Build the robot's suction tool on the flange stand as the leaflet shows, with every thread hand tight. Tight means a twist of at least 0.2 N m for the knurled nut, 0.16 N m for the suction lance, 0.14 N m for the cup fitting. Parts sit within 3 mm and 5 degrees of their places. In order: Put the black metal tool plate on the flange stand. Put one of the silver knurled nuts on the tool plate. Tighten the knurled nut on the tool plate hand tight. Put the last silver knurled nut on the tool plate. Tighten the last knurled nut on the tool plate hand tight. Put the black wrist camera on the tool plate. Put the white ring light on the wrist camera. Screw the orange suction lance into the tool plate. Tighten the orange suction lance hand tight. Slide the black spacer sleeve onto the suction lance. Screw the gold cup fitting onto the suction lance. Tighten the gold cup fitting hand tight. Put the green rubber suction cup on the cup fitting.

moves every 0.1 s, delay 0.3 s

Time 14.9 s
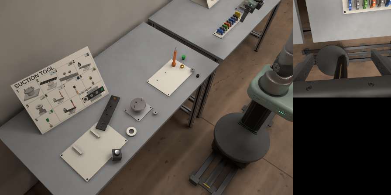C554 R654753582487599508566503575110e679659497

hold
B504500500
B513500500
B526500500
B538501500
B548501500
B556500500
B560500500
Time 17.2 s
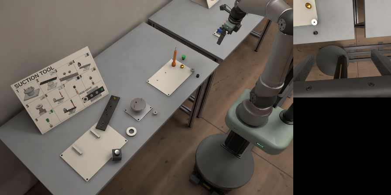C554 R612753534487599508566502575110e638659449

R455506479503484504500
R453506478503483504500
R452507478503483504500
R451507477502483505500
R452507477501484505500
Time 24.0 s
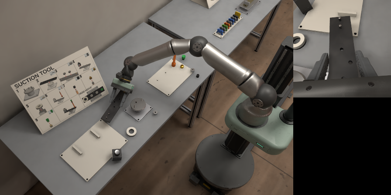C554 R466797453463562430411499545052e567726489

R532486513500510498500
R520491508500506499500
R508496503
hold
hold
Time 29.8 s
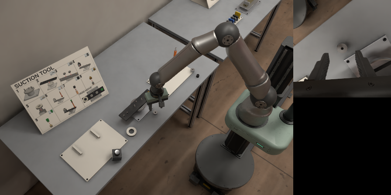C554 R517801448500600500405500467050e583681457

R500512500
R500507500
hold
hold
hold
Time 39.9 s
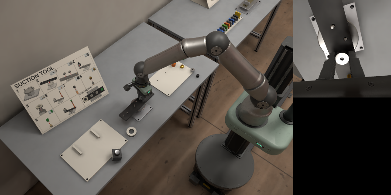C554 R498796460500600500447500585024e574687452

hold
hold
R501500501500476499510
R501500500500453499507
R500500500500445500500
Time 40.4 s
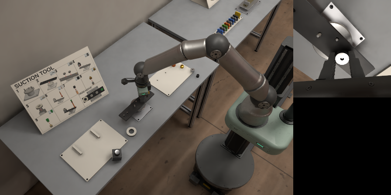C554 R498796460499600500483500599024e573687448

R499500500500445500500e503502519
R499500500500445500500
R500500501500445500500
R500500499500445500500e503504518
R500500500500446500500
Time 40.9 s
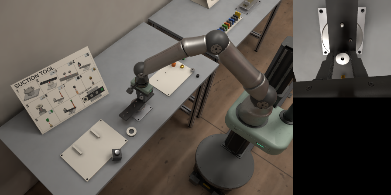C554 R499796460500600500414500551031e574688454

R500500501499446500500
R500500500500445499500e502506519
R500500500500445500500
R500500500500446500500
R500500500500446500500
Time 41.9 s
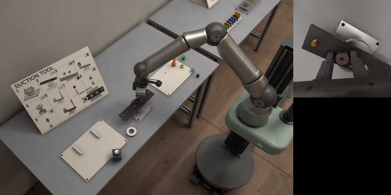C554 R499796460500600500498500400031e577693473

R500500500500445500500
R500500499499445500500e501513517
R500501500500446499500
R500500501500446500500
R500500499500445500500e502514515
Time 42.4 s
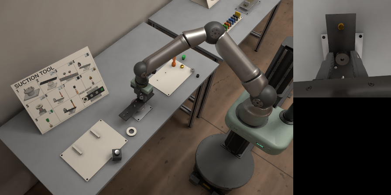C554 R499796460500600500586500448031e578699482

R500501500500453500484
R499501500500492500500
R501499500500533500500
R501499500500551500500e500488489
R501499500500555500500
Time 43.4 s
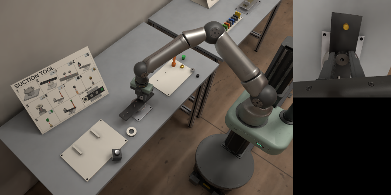C554 R498796460500600500582500443024e578700483

R500499500500555500500
R500499500500555499500
R500499501500554499500e497492484
R500499501500554500500
R500499501501555500500e498493484
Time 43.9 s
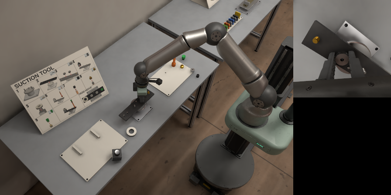C554 R499796460500600500492500400024e577694474

R500499501501555500500
R500499501501555500500
R500499501501555500500
R500499501501554500500e498496484
R500500501501554500500
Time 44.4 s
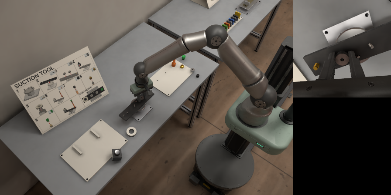C554 R498796460500600500410500457024e576690465

R501499501500555500500
R501500501500555500500
R501500501501554500500e498498484
R501500501501555499500
R501499501500551499500
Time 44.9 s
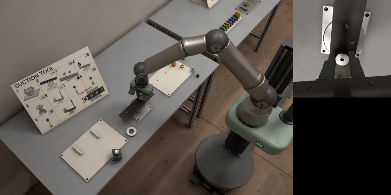C554 R498796460500600499417500556024e574688456

R501499501501531500500
R501499501501511500500
hold
hold
R501500501500476500510
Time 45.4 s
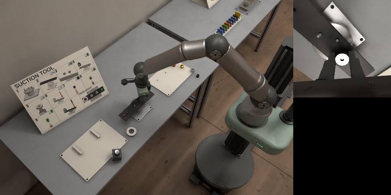C554 R498796460500600500482500598024e573688447

R501500501500453500507e503500517
R501500500500445499500
R500500499500445499500
R500500499500445500500e503503518
R500500500500445500500
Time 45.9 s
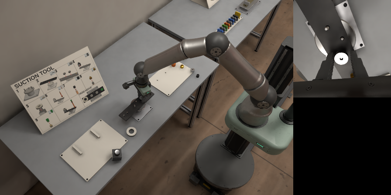C554 R499796461500600500442500581031e573687451

R500500500500446500500
R500500500499446500500e503504519
R500501500499446500500
R500501501500445500500
R500500499500445500500e502507518
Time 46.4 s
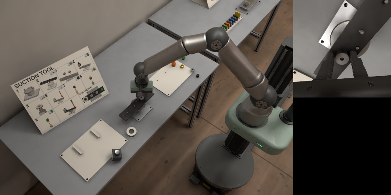C554 R498796460500600500400500491031e575689459

R500500500500446500500
R500500501500446500500
R500500499500445500500e501509519
R500501500500445499500
R500501501500446500500
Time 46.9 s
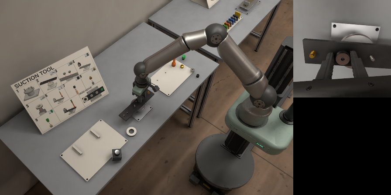C554 R498796461500600500458500409031e576692469

R500500499500446500500e502511517
R500500500500445500500
R500500501500445500500
R500500500500446500500e501513516
R500500500500446500500
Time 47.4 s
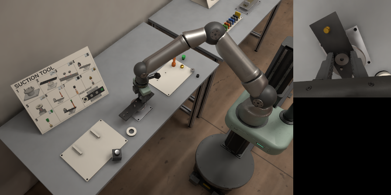C554 R498796460500600500557500418031e577697479

R500501500500445500500
R500500499500445500500e500514514
R499501500500453500483
R500500501500492500500
R501500499500533500500
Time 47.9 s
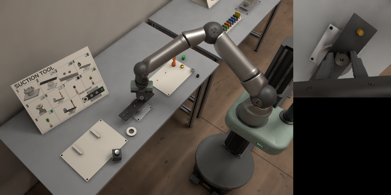C554 R499796460500600500600500508031e578704487

R501500499500552500500e499489488
R500500499500555500500
R500500499500555500500
R500500499500555500500e498488485
R499500499500556500500
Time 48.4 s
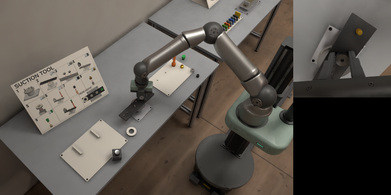C554 R498796461500600500598500482025e578704487

R499500499500555500500
R499500500500555500500e498490484
R499500500500555500500
R498500500500555500500
R498500500500555500500e498492484
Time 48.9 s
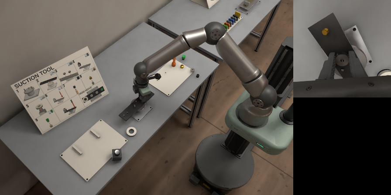C554 R499797460500600500533500406025e577697478

R498500501501555500500
R498500501501554500500
R499500501501554501500e498494484
R499500502501555501500
R499500502501555500500
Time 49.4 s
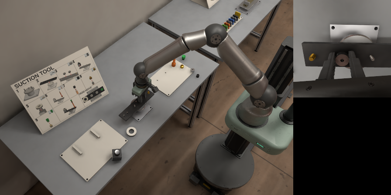C554 R499797460500600500435500424025e576692469

R499500502500555500500
R500500502501555500500e498496484
R500500502501555500500
R500500502501555500500
R501500502501555500500
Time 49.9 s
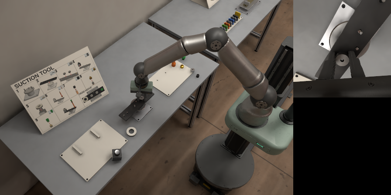C554 R498797460500600499401500517025e575689459

R501500502500555500500e498498484
R501500501500551500500
R501499501501532499500
R502499501501511499500
hold
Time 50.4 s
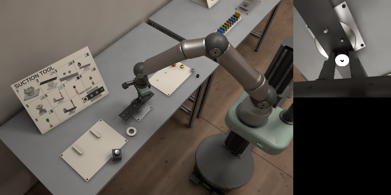C554 R498797460499600499464500593025e573688450

R502499501500500500500
hold
R502499501500496499510
R502500501500477499507
R500500500500456500500e503501516
R500500500500446500500
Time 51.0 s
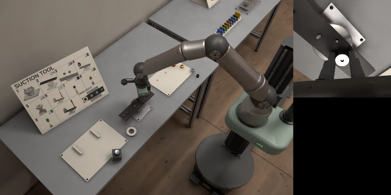C554 R498797460500600500482500598026e573688447

R500500500500445500500
R500500500500445500500e503502518
R500500500500445500500
R500500500499446500500
R500501499499446500500e502506519
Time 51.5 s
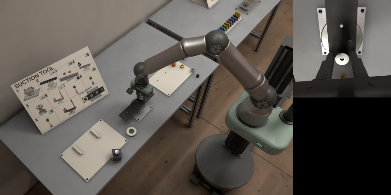C554 R498797460500600500414500551032e574688454

R500501501500445500500
R500500501500445500500
R499500499500446500500e501507519
R500500500500446500500
R500500501500445500500
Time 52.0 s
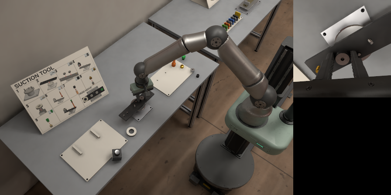C554 R498797460500600500413500451032e575690464

R500500500500445500500e501510517
R500501500500446499500
R500500500500446500500
R500500499500446500500e502511518
R500500500500445500500
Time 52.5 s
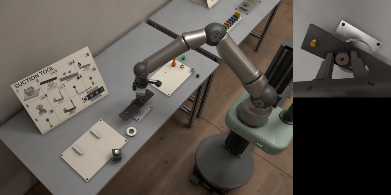C554 R498797460500600500499500400032e577694474

R500501501500445500500
R500500500500446500500e501512515
R500500500500446500500
R500501500500445500500
R500501499500445500500e500515514
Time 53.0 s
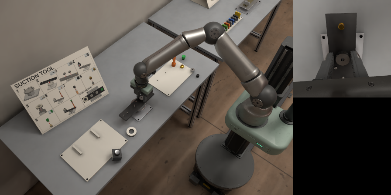C554 R498797460500600500586500448032e578700482

R500500500500453500483
R500500501500492500500
R500500499500533500500e500492493
R500500499500552500500
R499500499500555500500
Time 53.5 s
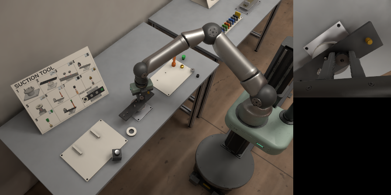C554 R498797460500600500594500535025e578707490

R499500499500555500500e499488486
R499500500500555500500
R499500500500554500500
R499500500501554500500e498489485
R498500500501555500500
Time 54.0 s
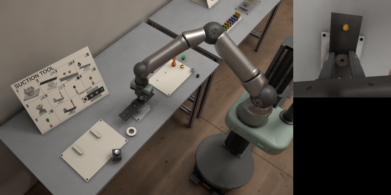C554 R499797460500600500582500443025e578701484

R498500500500555500500
R498500500500555501500e498491483
R498500500501555500500
R498500501501555500500
R498500501501555501500e498493483
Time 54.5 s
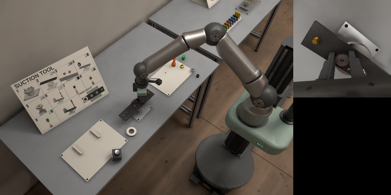C554 R499797460500600500492500400025e576695475

R498500501501554501500
R499500501501554500500
R499500501501555500500e497495483
R499500501501555500500
R499500501501555500500
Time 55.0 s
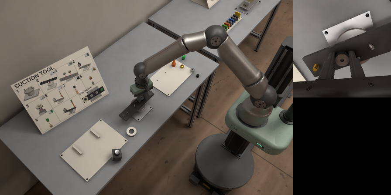C554 R498797460500600500410500456025e575691466

R499500501501555500500
R500500501500555500500e497498484
R500500501500555500500
R500500501501554500500
R500500501501551500500e497499485
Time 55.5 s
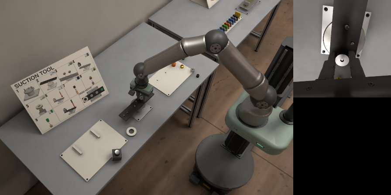C554 R498797460500600500417500556025e574689456

R500499501500532500500
hold
hold
hold
R500500500500477500510
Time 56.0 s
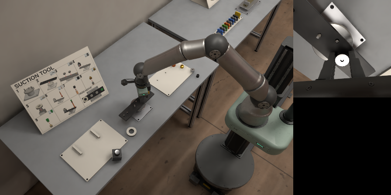C554 R498797460500600500483500598025e572688448

R500500500500454500507
R500500501500446500500
R500500500500445500500e503502519
R500500500500445500500
R500500500500445500500
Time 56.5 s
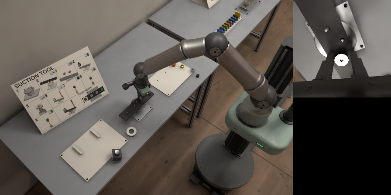C554 R498797460500600500442500581032e573688451

R500501499500445500500e503504518
R501501500500446500500
R501500501500446499500
R500500499500445499500e502507518
R499500500500445500500
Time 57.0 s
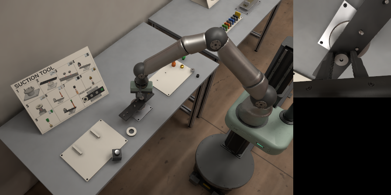C554 R498797460500600500400500490032e574690460

R500500501500446500500
R500500499500446500500e502508519
R500501500499445500500
R500500501500445500500
R500500499500446500500
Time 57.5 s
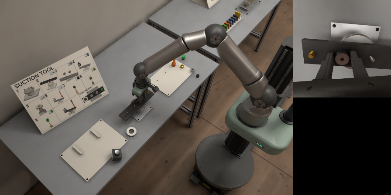C554 R498797460500600500458500409032e576693469

R500500499500446499500e501512517
R500501501500445499500
R500501501500445500500
R500500500500446500500e502512516
R500500500500446500500
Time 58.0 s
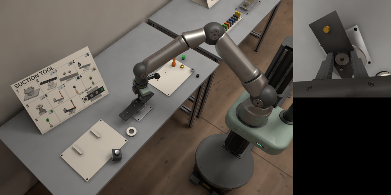C554 R498797460500600500557500418032e577698479

R500501500499445500500
R500500499500445500500e501514514
R500500500500446500500
R500501500500446500500
R500500500500453500483e501513510
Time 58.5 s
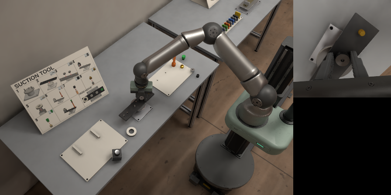C554 R498797460500600500600500508032e578705487

R500500500500491500500
R500500500500533500500
R500500500500552500500e499487490
R499500500500555500500
R499500500500555500500
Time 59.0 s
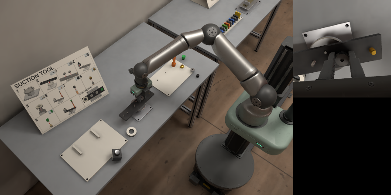C554 R498797460500600500580500560025e578711492

R499500500501555500500e499487486
R499500500501555500500
R499500500500555500500
R499500500500555500500e499488485
R499500500501555500500
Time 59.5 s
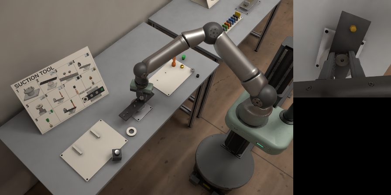C554 R498797460500600500592500462025e578703486

R499500500501555500500
R499500500500555500500e498491484
R499500500500555501500
R499500500501555500500e498492483
R499500500501555500500
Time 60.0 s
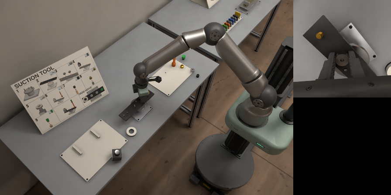C554 R499797460500600500513500401025e577696477

R499500501501555500500
R499500501501555500500e497493483
R499500501501555500500
R499500501501555500500
R499500501501555500500
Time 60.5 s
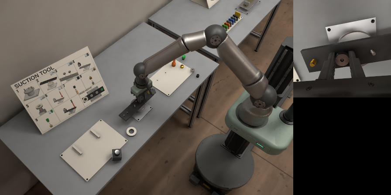C554 R498797460500600500421500439025e575692468

R499500501501555500500e498497484
R499500500500555500500
R499500500500555500500
R499500500501552500500
R499500500501533501500
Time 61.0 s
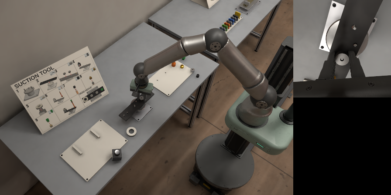C554 R498797460500600500407500537024e574689458

R499500500500512501500
hold
hold
R499500501500510500500
R499500501500519500500e499500497
